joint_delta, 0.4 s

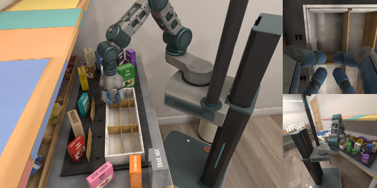R joints 21 -90 31 103 3 47 -107, 367 303 75, 3 -3 -100, -99 10 -3, 23, tips 0 -21 156, 21 0 157, 0 21 157, -20 0 157. Torso joints 591. Base. Camera -158 868 704, 42 -66 -62, -85 -53 -1

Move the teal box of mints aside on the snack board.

R496503482496501523499502t500499501i502500500m500502501r498500501 B500500500
